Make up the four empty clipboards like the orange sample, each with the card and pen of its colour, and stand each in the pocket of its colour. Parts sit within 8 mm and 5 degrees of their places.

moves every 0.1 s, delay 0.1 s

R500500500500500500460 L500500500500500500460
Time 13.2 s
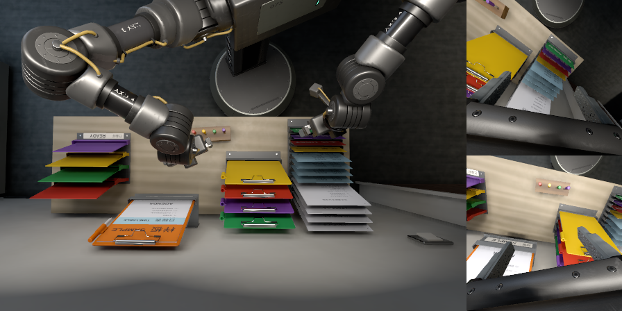C588 R468725263500600500592500540110e422632298 L563718282500600500592500539110e594620336

R497499499500497497460 L506503504502498503460
R493499497499493492460 L515507509504494506460
R487498495498487486460 L528513516507489511460
R482498494497481480460 L538517521510484516460
R482498494496478477460 L546520525512481520460
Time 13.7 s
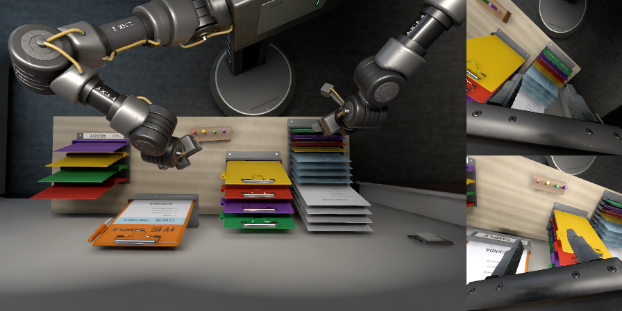C588 R462724260523597499580482558054e407643305 L575724288481598510583510555051e614624335

R487499496495476476467 L548521526512481521460e593534511
R500500499493475474500e466560516 L549521526512481520470e592543518
R514502502490474472500e475549516 L549521525513481520500e589552525
R528504506486473471500e483537515 L548520525513480520500e580554532
R537505509483473470500e488527512 L549520525513480521500e571556540
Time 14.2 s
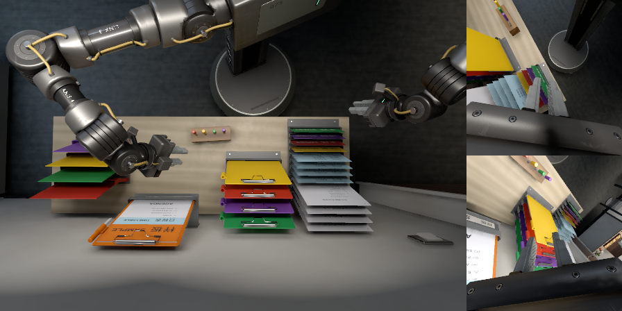C588 R467725261565576504532468589028e390669314 L599734301444581516553520583014e659646345

R546505513482473469500e493523505 L550519525513480521500e562557546
R550506515482474469500 L550519524513480521500
R554507516481474468500 L551520523513480521500
R556508517480475468500 L551519522513480521500
R558509518480476468500 L551519521513481521500
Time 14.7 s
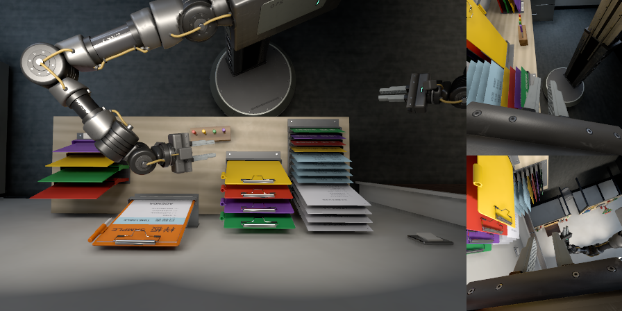C588 R494728268590537521478498597028e390685309 L625744312415552506514511598014e683672369

R559509520480476468500 L552519521513480521500
R559508521479476469500 L552519521513480521500
R557508521477476470500 L553519521513480521500
R554507521475476472500 L552519520513481520500
R551507521474476473500 L550518519512482519500
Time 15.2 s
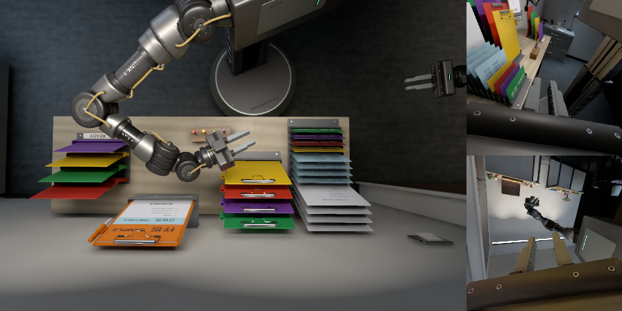C588 R522732279585504553453552571028e408717289 L651753323403520483480487597014e690694390

R546506521472476475500 L542515516510484516500
R543507521470477476500 L533511513507487513500
R539506520468478478500e558490459 L520507507504492508500
R535505520466479479500 L508503503
R531504518464481480500 L501500500
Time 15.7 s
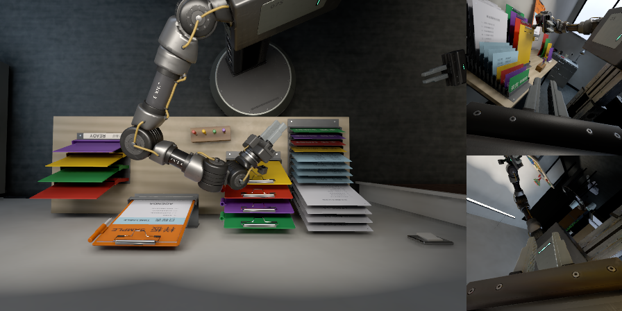C588 R543735289560512579465593512028e437720267 L664757327405507469468474591014e689706399

R528504517463482481500
R524502516461484482500
R521500514460486483500
R519498513459488484500
R516497511459490485500
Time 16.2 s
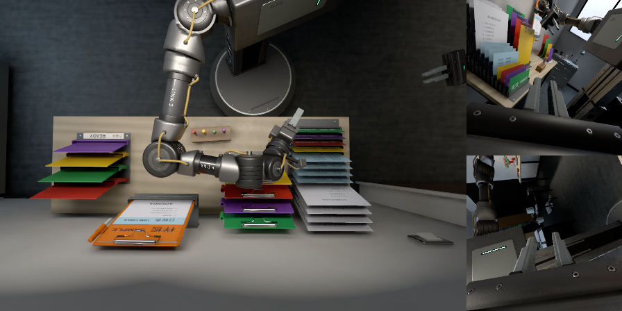C588 R555736296549550572498583444028e455704257 L664757327405507469469475591014e689706399

R515496510459491486500
R514495509458491486500
R515493508458491485500
R515492508459491485500
R514492507462492487500
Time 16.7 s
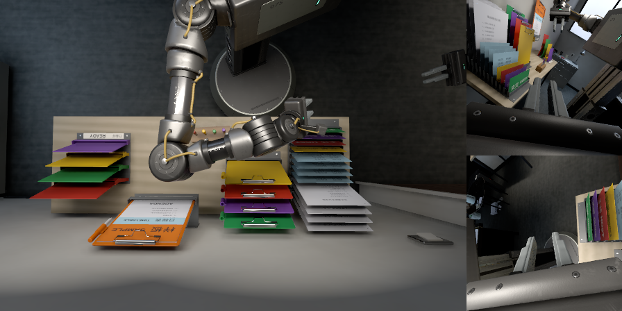C588 R562733300557576532525522406028e465689255 L663757327405507469469475591014e689706399

R513492506466493488500e528472499
R511493505473495490500
R507495503481496493500
R504497502489498496500
R502499500495499498500 L499500500501500500500
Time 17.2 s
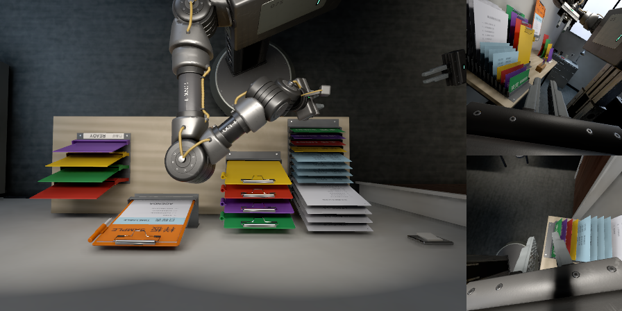C588 R566731302565576509532484407028e476679255 L664757327405507469469475591014e689706399

hold
hold
hold
L500500500
R499505501e500503500 L500505500e500506501
R499513500e500511500 L500513500e500514501
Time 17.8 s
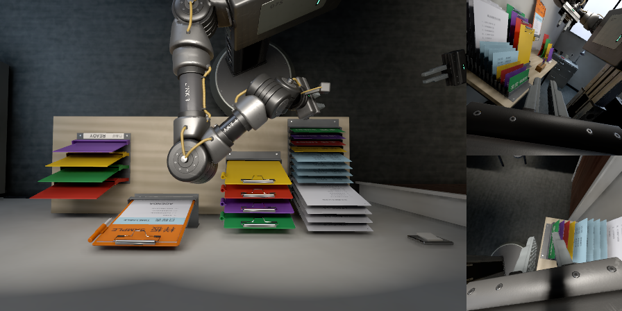C588 R566731302565575508532483407028e477679255 L663757327405507469469474591014e689706399

R500519500e500518500 L500519500e500520501
R500518499e500518500 L500518499e500520500
R500513500 L500513500e501513500
hold
hold
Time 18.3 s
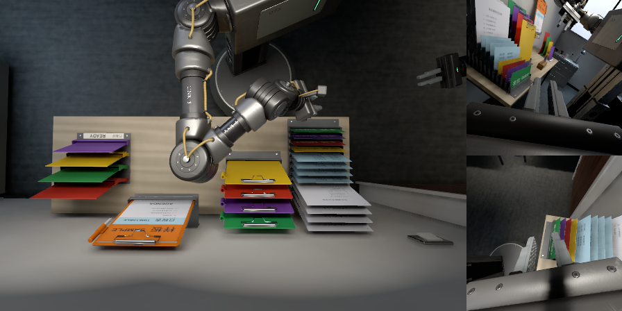C588 R566738302565575509532483407028e476686255 L664765327405507469469474591014e689714399

hold
hold
hold
hold
B492500493
